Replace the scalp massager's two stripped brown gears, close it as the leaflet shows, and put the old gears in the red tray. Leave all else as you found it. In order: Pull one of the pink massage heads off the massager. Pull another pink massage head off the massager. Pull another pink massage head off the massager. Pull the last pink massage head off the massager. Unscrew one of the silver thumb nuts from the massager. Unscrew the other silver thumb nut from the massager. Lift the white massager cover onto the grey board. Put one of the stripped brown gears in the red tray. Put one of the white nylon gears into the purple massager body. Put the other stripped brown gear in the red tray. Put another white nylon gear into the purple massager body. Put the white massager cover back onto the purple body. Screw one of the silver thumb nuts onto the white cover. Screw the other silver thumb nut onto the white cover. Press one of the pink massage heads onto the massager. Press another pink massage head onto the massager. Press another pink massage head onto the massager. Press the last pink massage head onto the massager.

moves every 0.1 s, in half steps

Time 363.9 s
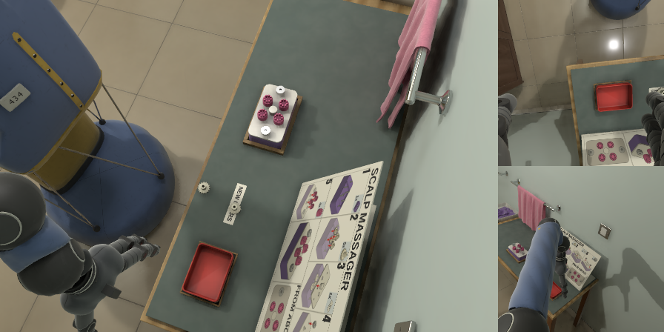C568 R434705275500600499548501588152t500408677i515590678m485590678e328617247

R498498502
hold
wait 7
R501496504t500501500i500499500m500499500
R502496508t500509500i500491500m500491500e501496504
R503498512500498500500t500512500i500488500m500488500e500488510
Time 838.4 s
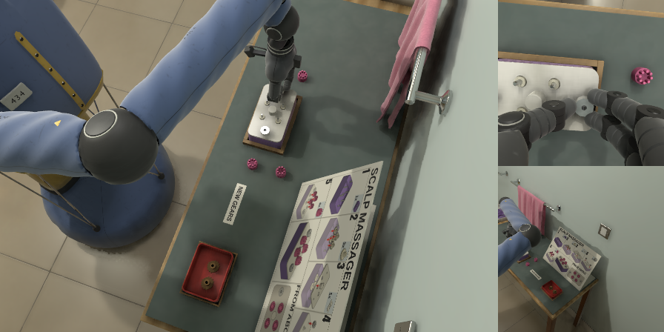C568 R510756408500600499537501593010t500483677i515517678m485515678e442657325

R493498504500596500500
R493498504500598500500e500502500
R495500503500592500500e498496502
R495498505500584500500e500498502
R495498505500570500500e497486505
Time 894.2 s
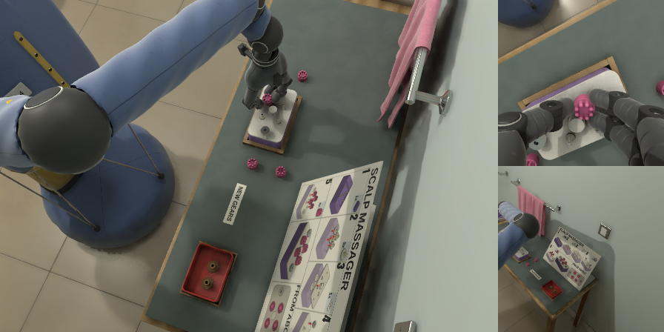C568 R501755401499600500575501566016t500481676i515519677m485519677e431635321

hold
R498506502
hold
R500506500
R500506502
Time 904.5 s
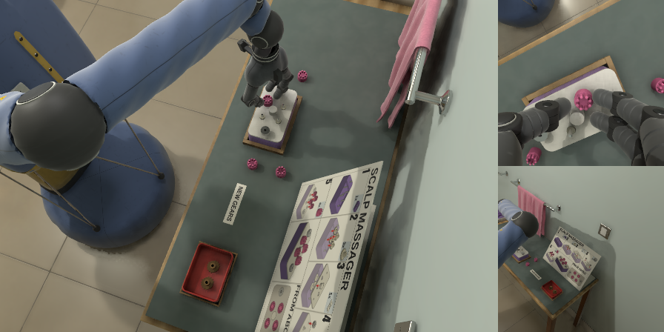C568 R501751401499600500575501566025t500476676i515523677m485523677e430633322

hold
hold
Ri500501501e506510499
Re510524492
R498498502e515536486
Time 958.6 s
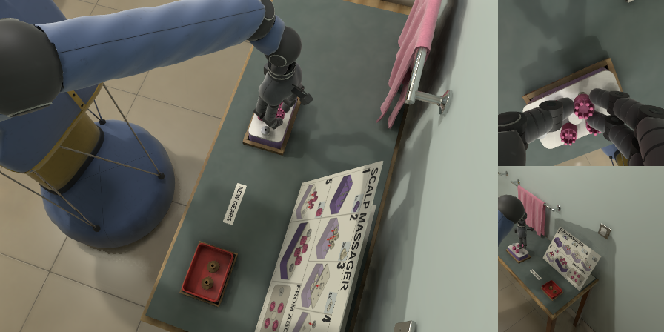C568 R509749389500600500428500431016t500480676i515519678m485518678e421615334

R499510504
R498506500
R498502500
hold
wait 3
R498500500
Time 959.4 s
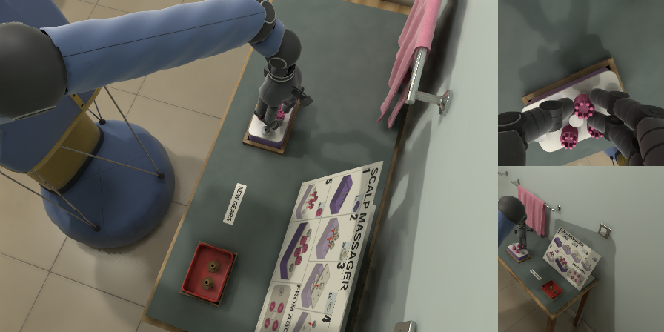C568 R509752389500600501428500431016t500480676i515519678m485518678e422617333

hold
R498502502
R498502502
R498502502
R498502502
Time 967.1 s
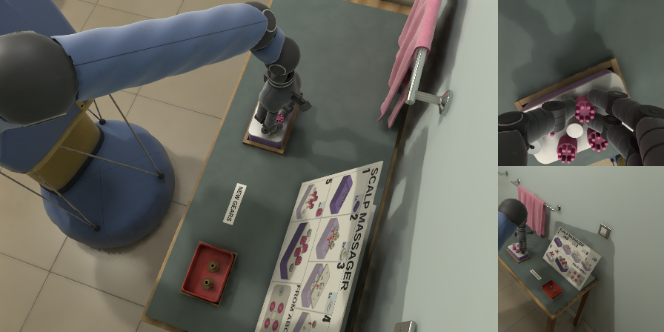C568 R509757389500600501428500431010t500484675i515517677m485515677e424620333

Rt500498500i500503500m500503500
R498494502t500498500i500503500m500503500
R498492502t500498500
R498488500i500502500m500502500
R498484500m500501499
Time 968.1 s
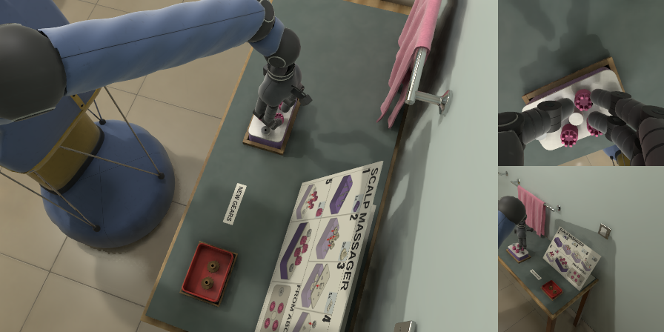C568 R509750389500600501428501431019t500479675i515521677m485520677e422617333

R500484502i500502501m500503501
R498490502t500497501
hold
hold
hold
R498492500t500491500i500510500m500509500
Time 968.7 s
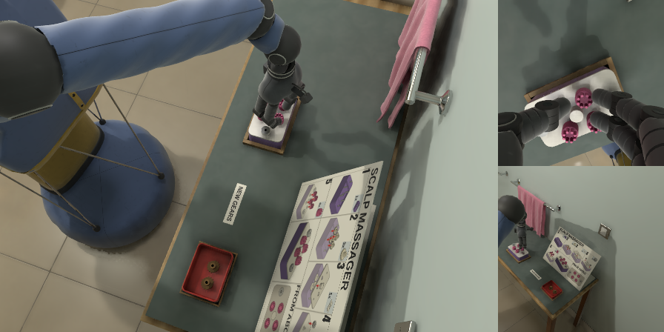C568 R509749389500600501428501431024t500476676i515522678m485523678e421616333

R498484500t500482500i500518500m500518500
R498474502t500476500i500524500m500524500
R497466505t500474500i500527500m500527500
R494460510t500474500i500527500m500527500
R490460512t500477500i500527500m500527500
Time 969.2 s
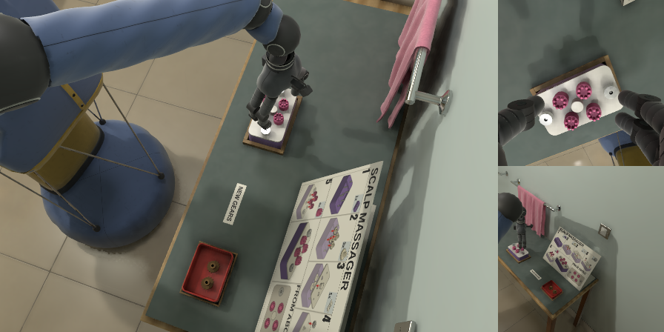C568 R508741390500600501428501431098t500439677i515560678m485560678e418612334

R487462515t500473500i500522500m500525500
R485464516t500472499i500522500m500524500
R485462518t500481500i500514501m500514501
R485464518t500493500i500510500m500510500e487482513
R488474513t500498500i500506499
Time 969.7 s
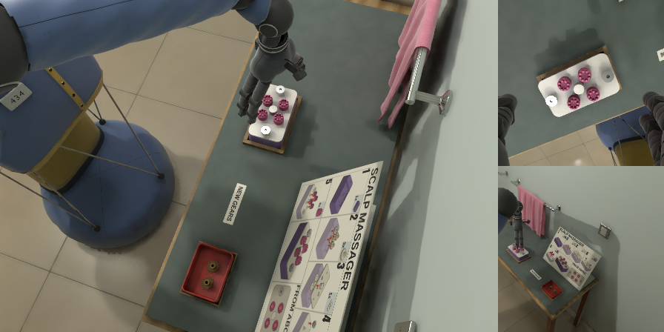C568 R505732394500600501428501431152t500409677i515587679m485589679e414607336

R493484508i500504499
R497492505
hold
hold
R497492503
R493486504
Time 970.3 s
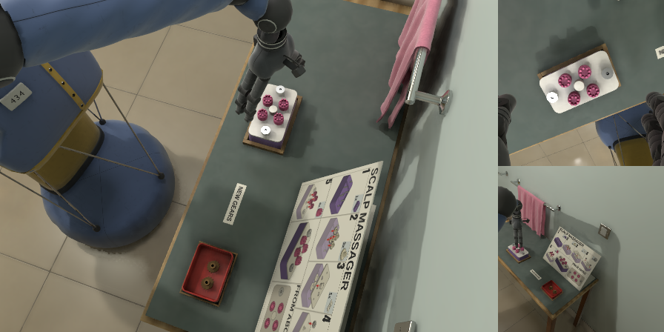C568 R504730395500600501428500431152t500408676i515590678m485591678e413605336

R489474505
R483462506
R475452506
R465448508
R453450510
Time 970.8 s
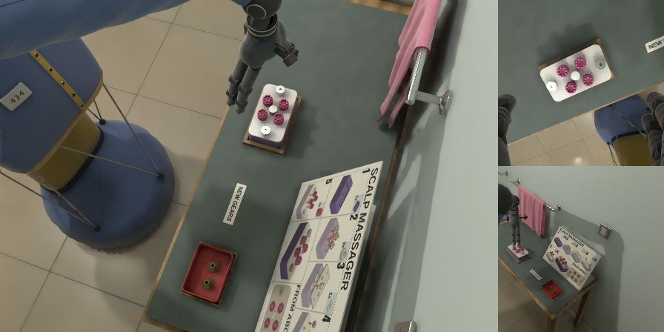C568 R500722395500600501428501431152t500408676i515590678m485591678e407600335

R445456510
R439464509
R436470508
R434472508
R434472508e461476482
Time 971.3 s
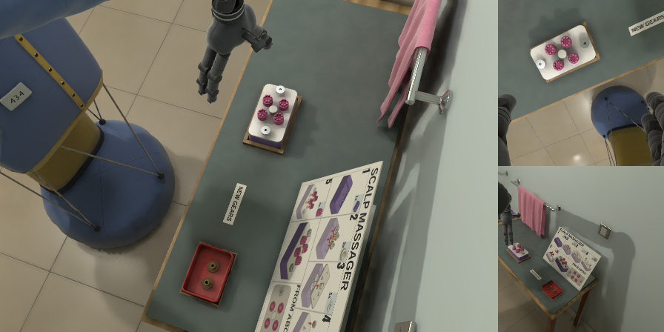C568 R483712398501600501428501431152t500408676i515590678m485591678e396592329

R435472510
R435472512
R437472512
R441474511
R449478509
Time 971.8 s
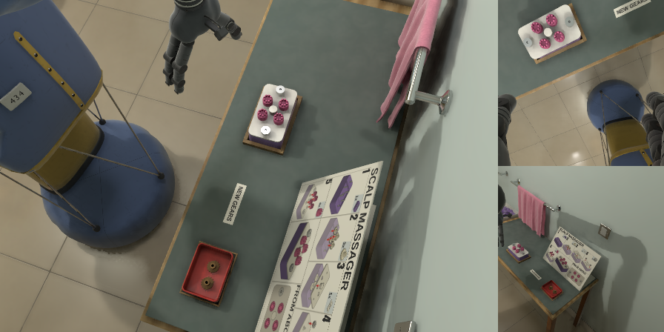C568 R466705400501600501428501431152t500408676i515590678m485591678e385587324

R459480507
R471486506
R481492506
hold
R497498503
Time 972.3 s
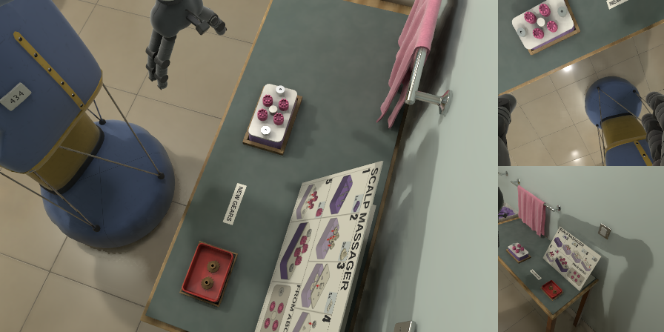C568 R459702401500600501428501431152t500408676i515590678m485591678e381585322

hold
hold
hold
hold
hold
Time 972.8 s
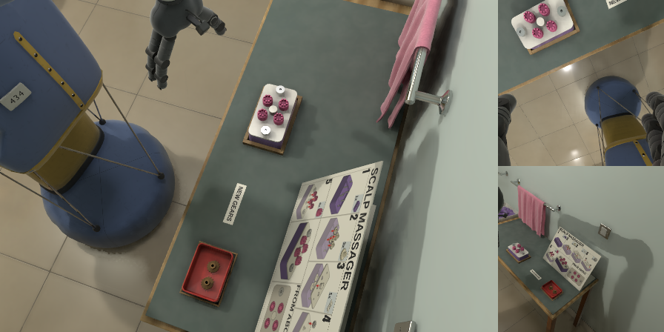C568 R459702400500600501428501431152t500408676i515590678m485591678e381585322

hold
hold
hold
hold
hold
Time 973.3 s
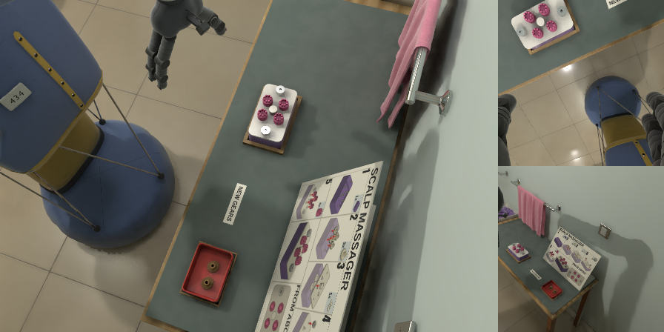C568 R459702400500600501428501431152t500408676i515590678m485591678e381585322

done
